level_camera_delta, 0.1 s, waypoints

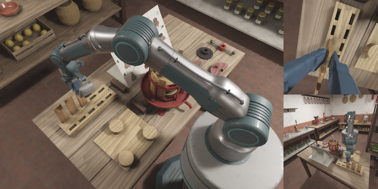R -310 862 594, 0 100 0, 75 0 -67, 11. Base. Camera 1029, 0 83 55, 100 1 0

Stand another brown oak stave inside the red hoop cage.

R501465500500500500489 B500501500
